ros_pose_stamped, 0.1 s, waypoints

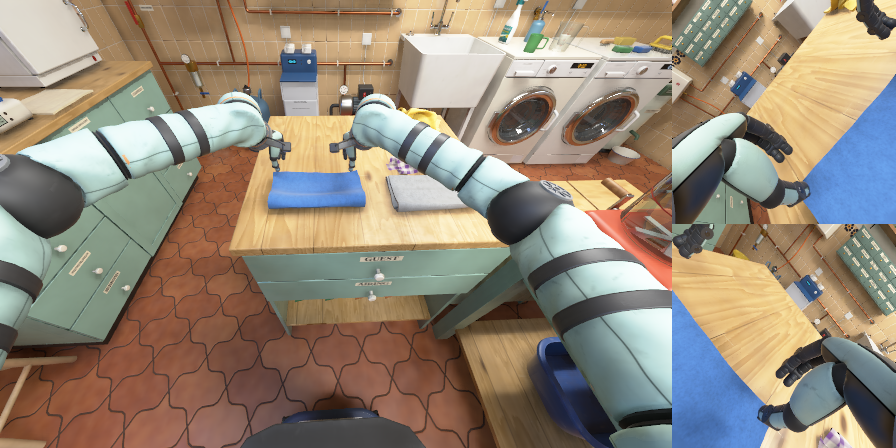R 750 -72 880, 10 2 -99, 98 14 11, 33, tips 12 16 104, 17 62 105, 3 62 105. L 749 118 885, 11 -1 -99, -98 14 -11, 34, tips 12 -16 104, 17 -62 105, 3 -63 105. Base. Head -3 34. Camera 221 -4 1244, 64 -4 -77, -5 -100 1
right_pose: {position: {x: 0.7499, y: -0.0722, z: 0.8804}, orientation: {x: 0.655, y: 0.754, z: 0.040, w: 0.034}}
right_gripper: {position: 0.0335}
right_thumb: {thumb_x: 0.0125, thumb_y: 0.0163, thumb_z: 0.1044}
right_index: {index_x: 0.0173, index_y: 0.0624, index_z: 0.1049}
right_middle: {middle_x: 0.0033, middle_y: 0.0624, middle_z: 0.1050}
left_pose: {position: {x: 0.7494, y: 0.1177, z: 0.8846}, orientation: {x: -0.655, y: 0.754, z: -0.039, w: 0.036}}
left_gripper: {position: 0.0337}
left_thumb: {thumb_x: 0.0121, thumb_y: -0.0161, thumb_z: 0.1044}
left_index: {index_x: 0.0173, index_y: -0.0623, index_z: 0.1054}
left_middle: {middle_x: 0.0033, middle_y: -0.0625, middle_z: 0.1051}
base: {forward: 0.0000, left: 0.0000, turn_left: 0.000}
head: {pan: -0.052, tilt: 0.600}

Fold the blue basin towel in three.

right_pose: {position: {x: 0.7462, y: -0.0728, z: 0.8786}, orientation: {x: 0.655, y: 0.754, z: 0.040, w: 0.034}}
right_gripper: {position: 0.0337}
right_thumb: {thumb_x: 0.0125, thumb_y: 0.0147, thumb_z: 0.1044}
right_index: {index_x: 0.0173, index_y: 0.0640, index_z: 0.1049}
right_middle: {middle_x: 0.0033, middle_y: 0.0640, middle_z: 0.1050}
left_pose: {position: {x: 0.7456, y: 0.1175, z: 0.8821}, orientation: {x: -0.655, y: 0.754, z: -0.038, w: 0.033}}
left_gripper: {position: 0.0346}
left_thumb: {thumb_x: 0.0123, thumb_y: -0.0154, thumb_z: 0.1034}
left_index: {index_x: 0.0174, index_y: -0.0627, index_z: 0.1051}
left_middle: {middle_x: 0.0033, middle_y: -0.0640, middle_z: 0.1050}
base: {forward: 0.0001, left: 0.0000, turn_left: 0.000}
head: {pan: -0.052, tilt: 0.602}
